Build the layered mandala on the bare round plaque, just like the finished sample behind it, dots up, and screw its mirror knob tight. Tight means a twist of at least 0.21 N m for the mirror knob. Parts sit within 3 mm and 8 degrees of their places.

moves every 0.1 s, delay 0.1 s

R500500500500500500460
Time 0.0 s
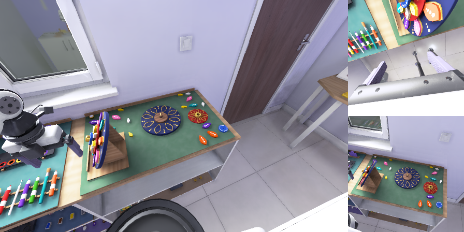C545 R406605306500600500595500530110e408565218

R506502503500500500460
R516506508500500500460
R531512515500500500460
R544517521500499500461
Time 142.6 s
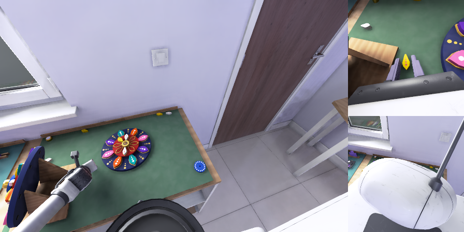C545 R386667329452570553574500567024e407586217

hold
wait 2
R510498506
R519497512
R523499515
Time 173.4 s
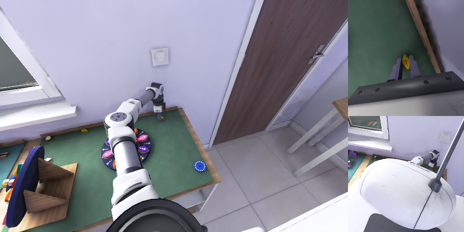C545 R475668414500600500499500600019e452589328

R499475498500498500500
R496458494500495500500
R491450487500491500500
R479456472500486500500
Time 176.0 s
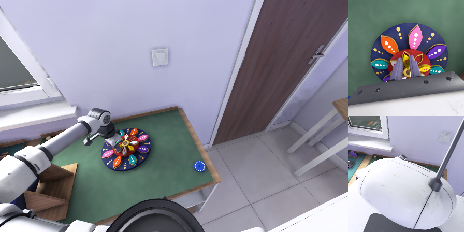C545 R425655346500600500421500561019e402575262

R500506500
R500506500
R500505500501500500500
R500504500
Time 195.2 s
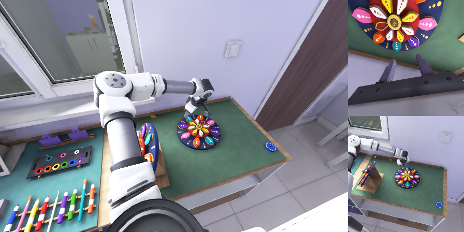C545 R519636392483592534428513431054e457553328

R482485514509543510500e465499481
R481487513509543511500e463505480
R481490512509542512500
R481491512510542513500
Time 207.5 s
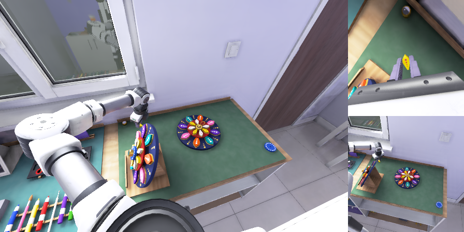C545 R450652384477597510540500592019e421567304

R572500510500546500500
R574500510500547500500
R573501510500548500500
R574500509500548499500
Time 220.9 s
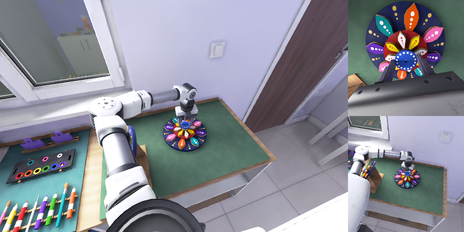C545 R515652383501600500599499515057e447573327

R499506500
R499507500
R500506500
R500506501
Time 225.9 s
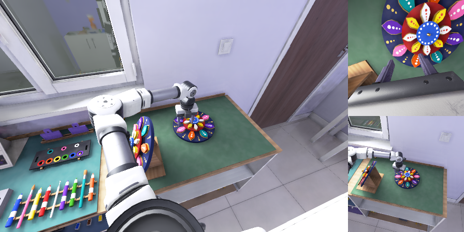C545 R515649383500600500599500516065e447571327

R475473507
R456476511
R441482513500499500500
R436486513
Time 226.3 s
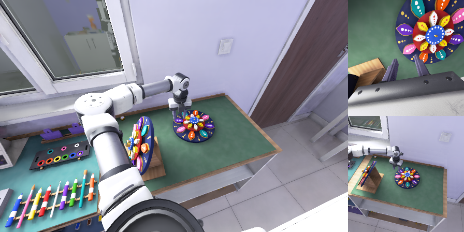C545 R503639387500600500599500516043e442567323

R433491510500499500500
R432495509500499500500
R431501506
R432505504500499501500
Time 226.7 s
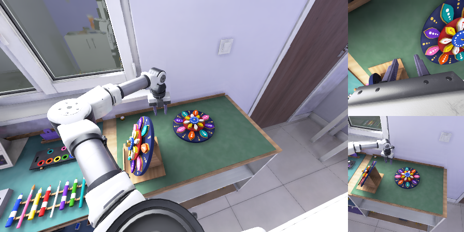C545 R476636391500600500599500517043e432565315

R432510502502498501500
R432513503506498503500
R432518507515496506500
R432521513524494509500
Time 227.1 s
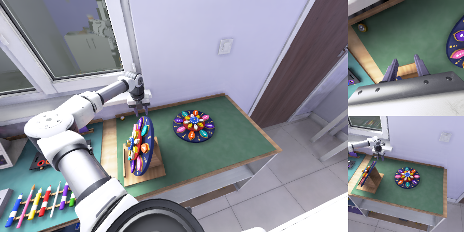C545 R449640392498600505598501519043e423568306

R434526517531492510500
R437527521533492510500
R443529522531493508500
R451529523527494506500
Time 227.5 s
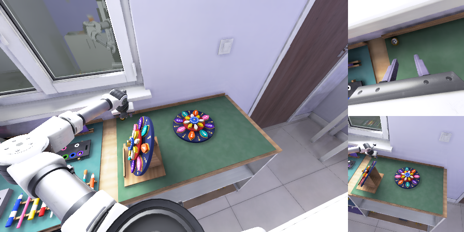C545 R424650400483589543595503530043e413573291

R466527520518496504500
R482521516509499502500
R494513511504500501500
R498507506
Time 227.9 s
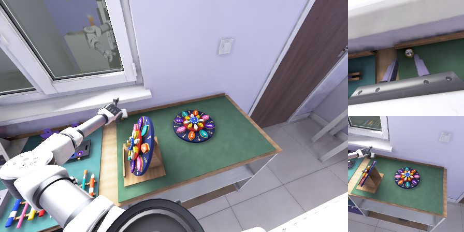C545 R412660407478577560594500534043e410584287

hold
hold
hold
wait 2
R503492494
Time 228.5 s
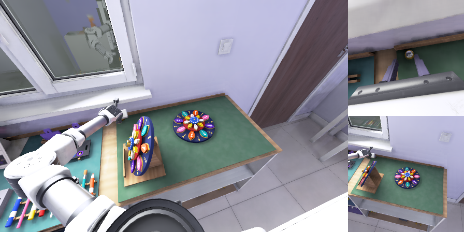C545 R411661408478576561594500535043e411586288

R506482485498500499500
R510469474490500496500e492471487
R514461465481500493500
R521454461473500489500
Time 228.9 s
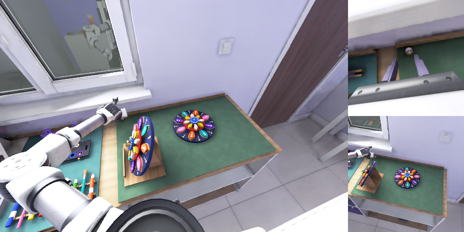C545 R413655403479580557594500535043e409580285

R527452462468500487500
R536456478467501486500
R539464497470501488500
R535479512478501491500
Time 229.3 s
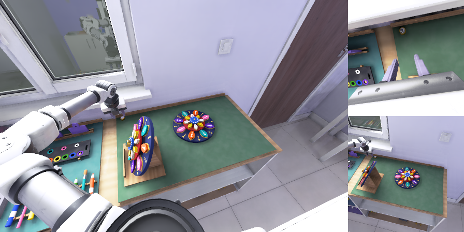C545 R422637389492597522594500535043e412564289

R524491517487500494500
R512499512494500497500
hold
hold
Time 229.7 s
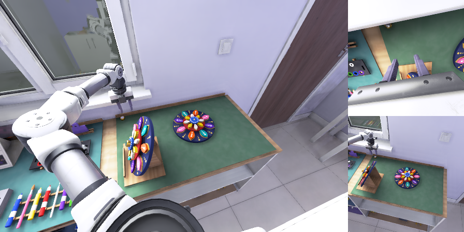C545 R432631394501600500594499535043e422564304

hold
B501502500
B503508500
B506518500
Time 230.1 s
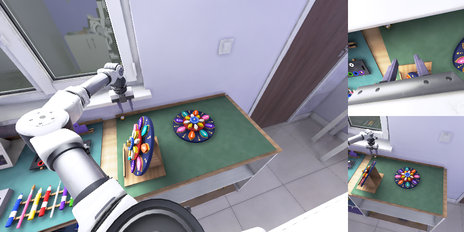C545 R432631394500600500594500534043e422564305

B509527500
B512534500
B514538501
B514539501
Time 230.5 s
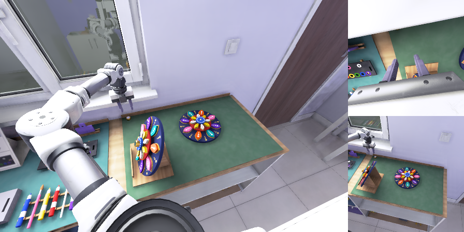C545 R432631394500600500594500534043e424564305

B513537500
B511533500
B509526500
B505516500
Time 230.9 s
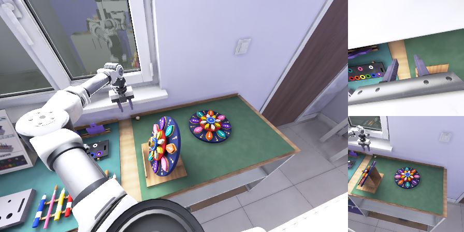C545 R433631394501600500594499534043e424564305

hold
hold
hold
R500500500
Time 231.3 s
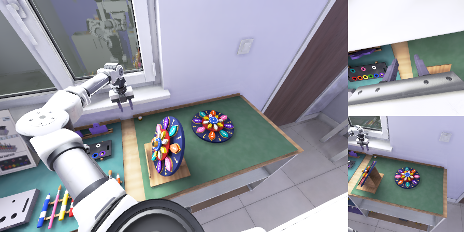C545 R432631394501600500594499534043e422564305

hold
hold
hold
hold
R502510503505503500500
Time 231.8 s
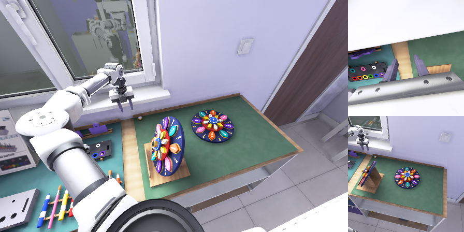C545 R433631394501600500594499534043e422564305

R505519507511507500500
R507529510518512500500
R509531512524515501500
R509533513528517502500
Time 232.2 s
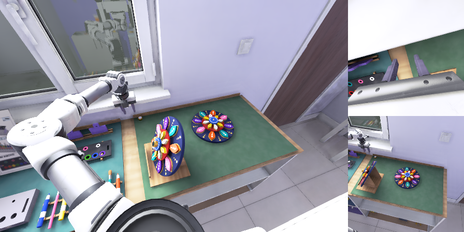C545 R435639397502599517597494523043e419567300

R510532514530518504500
R510533515530518506500
R510533516528516507500
R508529516519510505500
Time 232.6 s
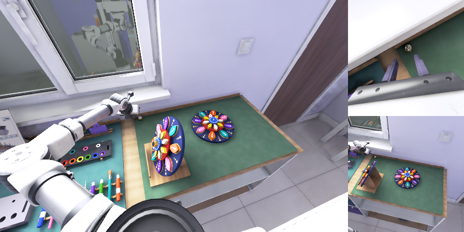C545 R439652403505584553600496497043e411578289

R505524515510505502500
R503515511504502501500
R501508505
R500502502
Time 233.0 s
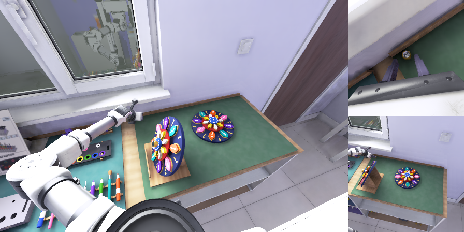C545 R441660408507577564599500489043e411588288

hold
hold
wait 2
R501504503500500500495
R502508507
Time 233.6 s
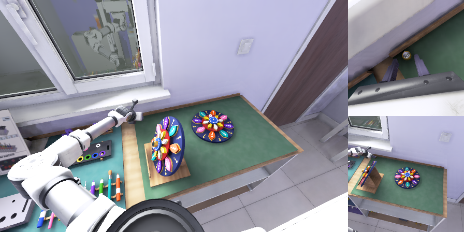C545 R441661408507577564599500489043e411588288

R502512509
R501512509500499500505
R501511509
R501509509
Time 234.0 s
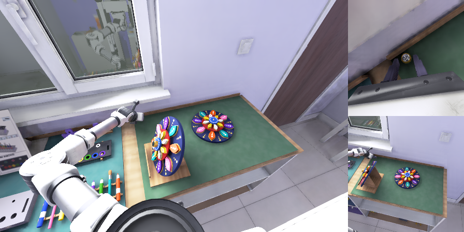C545 R442665411507577564599500489038e413591291

R500507507
R501505504
R500503502
hold
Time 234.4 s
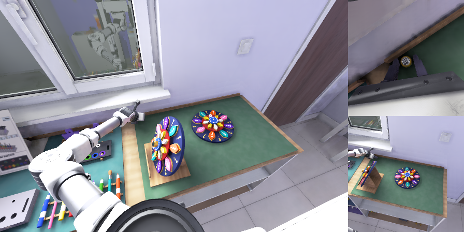C545 R442668414507577564599500490038e415593294

hold
R500499500501500500485
hold
R500500500500500500500
hold
